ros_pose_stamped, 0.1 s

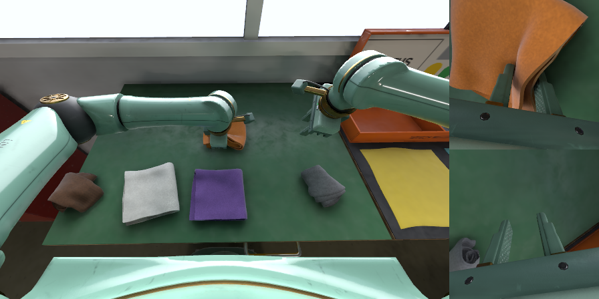R 486 -238 917, 35 0 -94, 91 -25 34, 35. L 512 14 820, 34 -1 -94, -94 3 -34, 28. Base. Head 0 57. Camera 169 0 1279, 54 0 -84, 0 -100 0
right_pose: {position: {x: 0.4859, y: -0.2381, z: 0.9172}, orientation: {x: 0.779, y: 0.602, z: 0.138, w: 0.110}}
right_gripper: {position: 0.0348}
left_pose: {position: {x: 0.5123, y: 0.0143, z: 0.8195}, orientation: {x: -0.686, y: 0.707, z: -0.125, w: 0.119}}
left_gripper: {position: 0.0280}
base: {forward: 0.0000, left: 0.0000, turn_left: 0.000}
head: {pan: 0.001, tilt: 0.999}

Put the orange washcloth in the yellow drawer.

right_pose: {position: {x: 0.4864, y: -0.2381, z: 0.9170}, orientation: {x: 0.779, y: 0.602, z: 0.138, w: 0.109}}
left_pose: {position: {x: 0.5154, y: 0.0142, z: 0.8179}, orientation: {x: -0.687, y: 0.703, z: -0.133, w: 0.129}}
left_gripper: {position: 0.0248}
head: {pan: 0.004, tilt: 0.997}
